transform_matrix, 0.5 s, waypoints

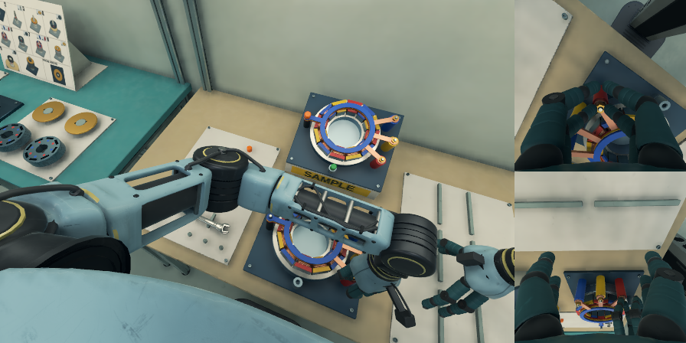R 351 -291 987, 0 26 -97, -100 1 0, 112, tips 19 -66 132, 19 66 131, -19 66 131, -19 -66 131. L 279 -148 967, -7 -5 -100, -55 84 0, 1, tips 19 10 130, 19 -7 129, -19 -12 130, -19 13 130. Base. Camera 118 24 1531, 51 21 -83, 38 -93 0
right matrix: -0.010 -1.000 0.001 0.351 -0.967 0.010 0.256 -0.291 -0.256 0.001 -0.967 0.987; gripper: 0.112; thumb: 0.019 -0.066 0.132; index: 0.019 0.066 0.131; middle: -0.019 0.066 0.131; ring: -0.019 -0.066 0.131
left matrix: -0.833 -0.548 -0.071 0.279 -0.546 0.836 -0.047 -0.148 0.085 0.000 -0.996 0.967; gripper: 0.001; thumb: 0.019 0.010 0.130; index: 0.019 -0.007 0.129; middle: -0.019 -0.012 0.130; ring: -0.019 0.013 0.130
base: 0.000 0.000 0.000

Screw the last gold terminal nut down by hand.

right matrix: -0.010 -1.000 0.007 0.351 -0.968 0.012 0.251 -0.290 -0.251 -0.004 -0.968 0.987; index: 0.019 0.066 0.132; middle: -0.019 0.066 0.132; ring: -0.019 -0.067 0.131
left matrix: -0.989 -0.118 -0.084 0.276 -0.118 0.993 -0.009 -0.140 0.085 0.001 -0.996 0.968; index: 0.019 -0.007 0.128; middle: -0.019 -0.007 0.129; ring: -0.019 0.008 0.129
base: 0.000 0.000 0.001
